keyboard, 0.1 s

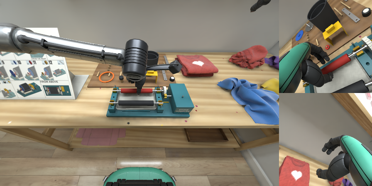R 323 21 371, 9 87 49, 16 -50 85, 48, tips 15 15 125, 24 78 126, 6 79 126, -10 40 66, -21 39 59. L -4 302 287, -5 100 0, 2 0 -100, 31, tips 15 -24 124, 23 -70 126, 6 -69 126, -10 -42 60, -22 -40 55. Base. Head 0 34. Camera 375, 0 76 65, 100 0 0

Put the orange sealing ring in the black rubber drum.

R> x1 L> r8 x1 little -1 0 1
